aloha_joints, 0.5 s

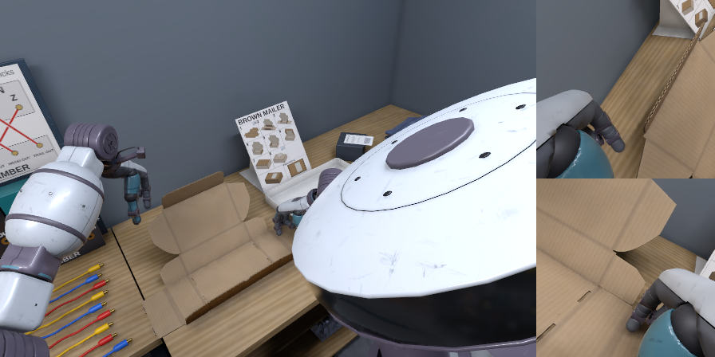R joints 56 59 -39 118 51 -62 40, 664 -244 22, -3 19 -98, 99 17 0, 48, tips 22 10 152, 22 103 154, 9 54 91. L joints 101 31 -57 83 68 -91 14, 831 122 231, -23 13 -96, -83 49 26, 49, tips 21 -11 153, 21 -105 155, 9 -54 93. Torso joints 453. Base. Camera 16 202 808, 70 -42 -57, -56 -82 -9
[1.766, 0.547, -1.003, 1.453, 1.195, -1.593, 0.243, 0.41, 0.021, -0.011, 0.153, 0.021, -0.105, 0.155, 0.009, -0.054, 0.093, 0.971, 1.026, -0.675, 2.059, 0.883, -1.086, 0.703, 0.40, 0.022, 0.010, 0.152, 0.022, 0.103, 0.154, 0.009, 0.054, 0.091, 0.453, 0.000, 0.000, 0.000]

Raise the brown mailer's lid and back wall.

[1.797, 0.359, -1.057, 1.378, 1.124, -1.584, 0.354, 0.41, 0.021, -0.011, 0.153, 0.022, -0.105, 0.154, 0.008, -0.054, 0.093, 0.951, 1.020, -0.682, 2.043, 0.867, -1.059, 0.700, 0.39, 0.022, 0.012, 0.153, 0.022, 0.105, 0.154, 0.009, 0.054, 0.090, 0.453, 0.000, 0.000, 0.000]
